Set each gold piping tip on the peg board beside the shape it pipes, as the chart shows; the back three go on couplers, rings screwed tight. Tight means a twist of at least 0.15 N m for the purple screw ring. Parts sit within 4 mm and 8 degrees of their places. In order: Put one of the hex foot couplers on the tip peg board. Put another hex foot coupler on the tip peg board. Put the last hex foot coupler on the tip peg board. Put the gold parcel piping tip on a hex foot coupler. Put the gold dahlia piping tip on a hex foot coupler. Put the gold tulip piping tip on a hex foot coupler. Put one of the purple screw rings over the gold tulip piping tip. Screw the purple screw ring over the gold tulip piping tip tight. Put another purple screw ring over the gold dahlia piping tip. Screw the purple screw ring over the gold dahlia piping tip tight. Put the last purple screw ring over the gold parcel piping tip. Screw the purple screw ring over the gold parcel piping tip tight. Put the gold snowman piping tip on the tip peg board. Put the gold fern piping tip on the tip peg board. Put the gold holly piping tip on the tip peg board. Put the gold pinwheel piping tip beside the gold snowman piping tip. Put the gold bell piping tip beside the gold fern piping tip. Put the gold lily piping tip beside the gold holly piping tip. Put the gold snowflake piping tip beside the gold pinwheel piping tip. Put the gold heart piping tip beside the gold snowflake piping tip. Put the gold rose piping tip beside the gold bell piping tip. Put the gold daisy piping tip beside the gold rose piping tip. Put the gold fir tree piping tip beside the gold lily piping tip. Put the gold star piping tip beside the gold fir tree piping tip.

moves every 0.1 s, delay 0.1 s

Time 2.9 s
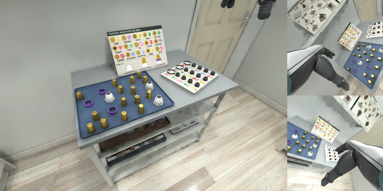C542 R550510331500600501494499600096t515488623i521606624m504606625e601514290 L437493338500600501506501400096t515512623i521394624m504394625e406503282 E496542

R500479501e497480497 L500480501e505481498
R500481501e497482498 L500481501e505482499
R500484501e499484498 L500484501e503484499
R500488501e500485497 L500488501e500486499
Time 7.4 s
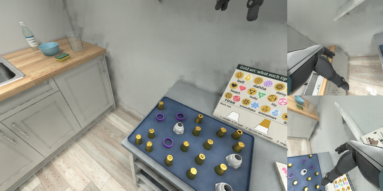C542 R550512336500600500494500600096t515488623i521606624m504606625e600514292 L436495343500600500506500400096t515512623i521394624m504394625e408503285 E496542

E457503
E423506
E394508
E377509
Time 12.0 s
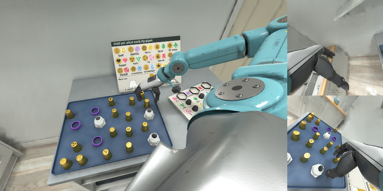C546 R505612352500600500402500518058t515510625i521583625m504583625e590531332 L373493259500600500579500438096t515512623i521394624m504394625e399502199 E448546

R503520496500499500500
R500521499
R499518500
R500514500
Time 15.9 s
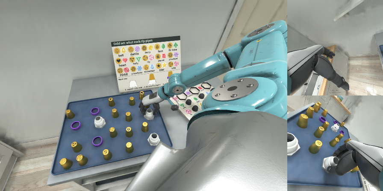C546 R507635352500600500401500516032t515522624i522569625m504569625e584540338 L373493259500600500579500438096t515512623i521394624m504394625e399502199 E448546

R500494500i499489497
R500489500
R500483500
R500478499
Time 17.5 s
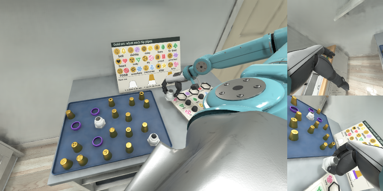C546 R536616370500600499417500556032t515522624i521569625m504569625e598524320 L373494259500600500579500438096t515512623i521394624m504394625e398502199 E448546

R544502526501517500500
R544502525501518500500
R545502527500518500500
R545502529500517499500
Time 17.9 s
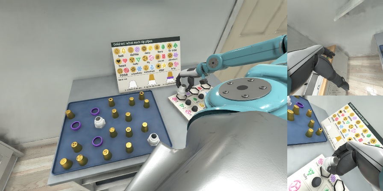C546 R555617381500600500434500575032t515522624i521569625m504569625e601525316 L373494259500600500579500438096t515512623i521394624m504394625e398502199 E448546

R544501528500517499500
R543501526500518499500
R544501525501518500500
R544501525501517500500
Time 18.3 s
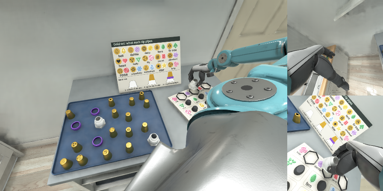C546 R574618393500600499456501590032t515522624i521569625m504569625e602528315 L373494259500600500579500438096t515512623i521394624m504394625e398502199 E448546

R542501526500517499500
R538502525500517499500
R532505521501514499500
R527508518501511499500
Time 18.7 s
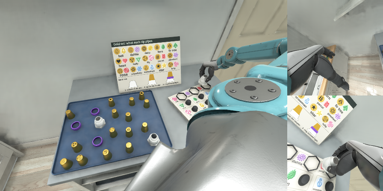C546 R593619404500600500481500598032t515522624i521569625m504569625e600534320 L373494259500600500579500438096t515512623i521394624m504394625e398502199 E448546

R522512514500509499500
R516514510500507500500
R509514505
R504513502
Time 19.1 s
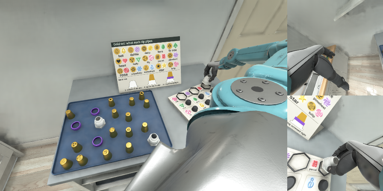C546 R600624408500600499491501600032t515522624i521569625m504569625e598538323 L373494259500600500579500438096t515512623i521394624m504394625e398502199 E448546

R501511500
R500509500
R501508500
R500507500
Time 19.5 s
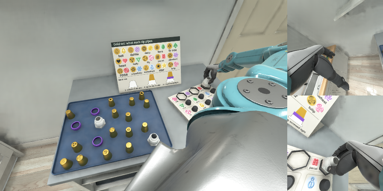C546 R600629409500600500491500600032t515522624i521569625m504569625e596543325 L373494259500600500579500438096t515512623i521394624m504394625e398502199 E448546

R500504500
hold
hold
hold
R501501500
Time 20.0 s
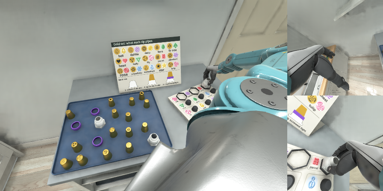C546 R600630409500600500491500600032t515522624i521569625m504569625e596543325 L373494259500600500579500438096t515512623i521394624m504394625e398502199 E448546

R502502500t503517496
hold
R500501500
R500502500
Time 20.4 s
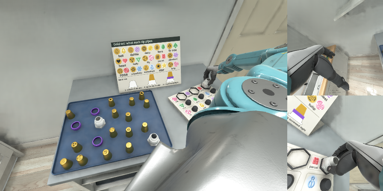C546 R601630409500600500491500600032t516522624i521570625m504568625e596544325 L373494259500600500579500438096t515512623i521394624m504394625e398502199 E448546

R500502500
R500502500
R500502500t500517496i499488497
hold
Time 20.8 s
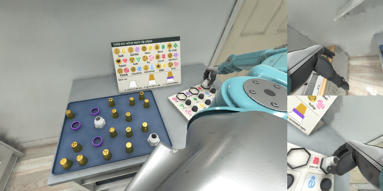C546 R601631409500600500491500600031t516522624i521570625m504568625e596545325 L373494259500600500579500438096t515512623i521394624m504394625e398502199 E448546

hold
hold
R500501499500499500500
R500501499500498500500
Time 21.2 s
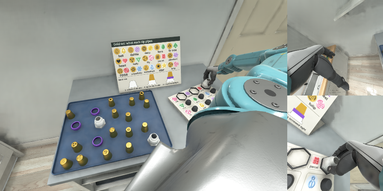C546 R601631409500600500490500600031t515523624i521570625m504569625e596545325 L373494259500600500579500438096t515512623i521394624m504394625e398502199 E448546

R501500499500498500500
R500499500500498500500
R500500500
hold
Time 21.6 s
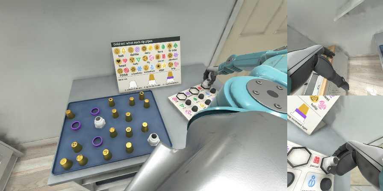C546 R601631409500600500487500599032t515522624i521570625m504569625e596546325 L373494259500600500579500438096t515512623i521394624m504394625e398502199 E448546

R500501499
R500502499
hold
hold
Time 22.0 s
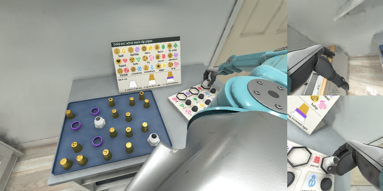C546 R601632408500600500487500599031t515523624i521570625m504569625e596546325 L373494259500600500579500438096t515512623i521394624m504394625e398502199 E448546

hold
R500501500
R500502500
R500502500
hold
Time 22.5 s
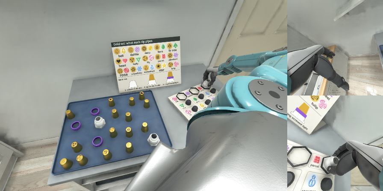C546 R601632409500600500487500599031t515523624i521570625m504569625e596547325 L373494259500600500579500438096t515512623i521394624m504394625e398502199 E448546

R501501500
hold
R500501499
hold
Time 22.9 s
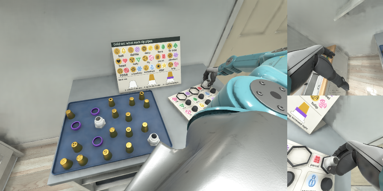C546 R601633409500600500487500599031t515522624i521570625m504569625e596547325 L373494259500600500579500438096t515512623i521394624m504394625e398502199 E448546

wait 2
Rt500508499i500494499m500497500
Rt500499500i500499500m500499500
Ri500501500m500501500
Rt500499500i500502500m500502500
Rt500498500i500502500m500502500
Rt500497500i500502500m500503500
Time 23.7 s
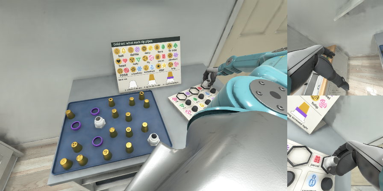C546 R601633408500600500487500599036t515521624i521573626m504571625e596547325 L373494259500600500579500438096t515512623i521394624m504394625e398502199 E448546

Rt500492500i500508500m500510500
Rt500490500i500511500m500513500
Rt500492500i500509500m501510500
Rt500496500m501504500
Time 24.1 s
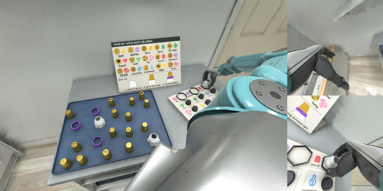C546 R601633408500600499487501599054t515513625i521581626m504581626e596547325 L373494259500600500579500438096t515512623i521394624m504394625e398502199 E448546

Ri500501500
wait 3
R501495501
R501488501
R500482500
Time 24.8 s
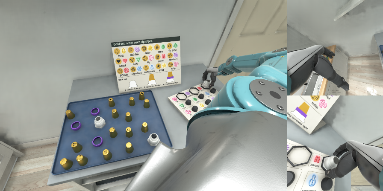C546 R601632409500600500487500599058t515510625i521584626m504583626e596547325 L373494259500600500579500438096t515512623i521394624m504394625e398502199 E448546

R498478498
R493479494500496500500
R487483488500492500500
R480489483500488500500
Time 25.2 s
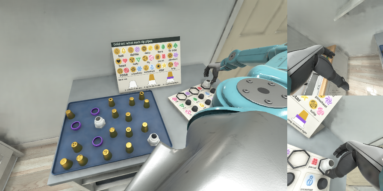C546 R600624408500600500485500599058t515510625i521584626m504583626e599540322 L373494259500600500579500438096t515512623i521394624m504394625e398502199 E448546

R475495479500485500500
R471499476500483500500
R469501474500482501500
R469501473500482501500
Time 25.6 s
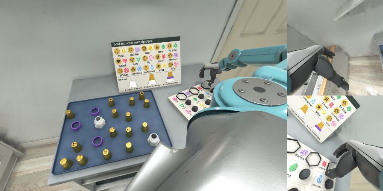C546 R588621398501600500462500593058t515510625i521584626m504583626e604537313 L373494259500600500579500438096t515512623i521394624m504394625e398502199 E448546

R470501473500482500500e506498488
R469501473499482500500
R469501473499482501500
R469501473499482501500
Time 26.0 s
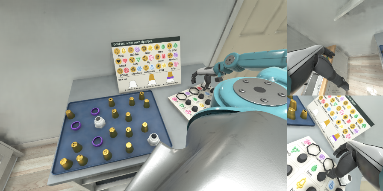C546 R577621387501600500442500581058t515510625i521584626m504583626e606536310 L373494259500600500579500438096t515512623i521394624m504394625e398502199 E448546

R470502472500482500500
R469501472500482500500
R470501473499482501500
R471501473499482501500
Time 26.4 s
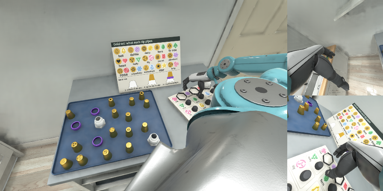C546 R562622374501600501420500560058t515510625i521584626m504583626e607537306 L373494259500600500579500438096t515512623i521394624m504394625e398502199 E448546

R471501472500481500500
R472501471500481500500
R472501470499482500500
R472501470499482500500
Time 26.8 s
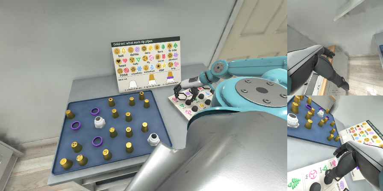C546 R551622364501600501408500539058t515510625i521584626m504583626e607537305 L373494259500600500579500438096t515512623i521394624m504394625e398502199 E448546

R473501470499482500500
R474502469499482501500
R475502469500482501500
R474502469500482500500
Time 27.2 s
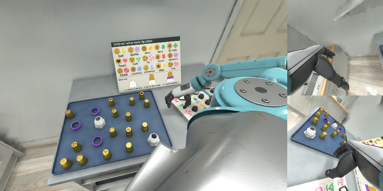C546 R539623351501600500401501514058t515510625i521584626m504583626e607537308 L373494259500600500579500438096t515512623i521394624m504394625e398502199 E448546

R474502470500482500500
R473501470499482500500
R473501469499482500500
R473501469500482500500
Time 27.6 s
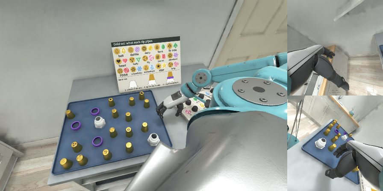C546 R528623337500600500401501487058t515510625i521584626m504583626e603536314 L373494259500600500579500438096t515512623i521394624m504394625e398502199 E448546

R474502469500482500500
R477502472499484501500
R480502476499487501500
R483504480500489500500
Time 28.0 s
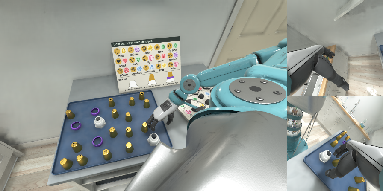C546 R517624324500600500408500462058t515510625i521584626m504583626e597537324 L373494259500600500579500438096t515512623i521394624m504394625e398502199 E448546

R485508484500491500500
R490514490500494500500
R495519496
R499519499
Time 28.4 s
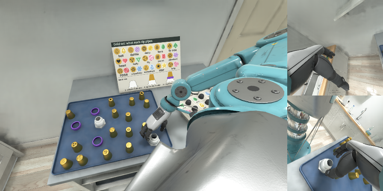C546 R511628318500600500414500450058t515510625i521584626m504583626e590540332 L373494259500600500579500438096t515512623i521394624m504394625e398502199 E448546

R501516501
R501512500
R500509500
R500505500
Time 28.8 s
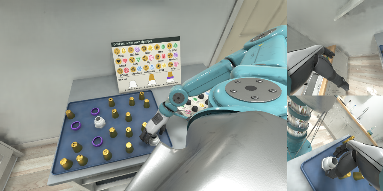C546 R511635317500600500414500450058t515510625i521584626m504583626e586542336 L373494259500600500579500438096t515512623i521394624m504394625e398502199 E448546

hold
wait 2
Rt500505500i500496500m500495500
hold
Rt500505500i500496500m500495500
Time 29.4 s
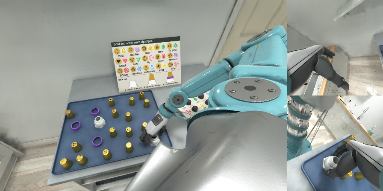C546 R511636317500600500414500450057t515511625i521583626m504582626e585542337 L373494259500600500579500438096t515512623i521394624m504394625e398502199 E448546

Rt500504500i500495500m500495500
Rt500504500i500495500m500494500
Rt500504500i500495500m500494500
Rt500504500i500494500m500494500
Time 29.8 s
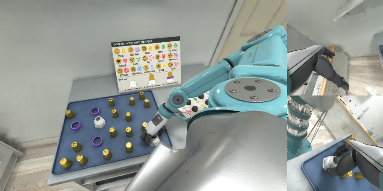C546 R511636317500600500414500450044t515517625i521577626m505575626e585542337 L373494259500600500579500438096t515512623i521394624m504394625e398502199 E448546

Rt500504500i500494500m500494500
Rt500504500i500494500m500494500
Rt499500500i500494500m500494500
Rt500504499i500497499m500499499
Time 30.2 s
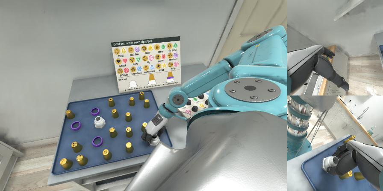C546 R511636317500600500414500450035t515520625i521570626m505568626e585542337 L373494259500600500579500438096t515512623i521394624m504394625e398502199 E448546

Rt500511498i500494498m500498498
Rt501518496i500492497m500497498
Rt501518496
Ri500490498m500495499
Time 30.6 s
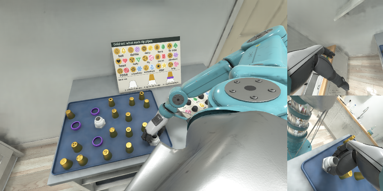C546 R511636317500600500414500450032t515521624i521569625m504568625e585542337 L373494259500600500579500438096t515512623i521394624m504394625e398502199 E448546

R500499500
R500494500m500494498
R501489500i499489497
R501483499
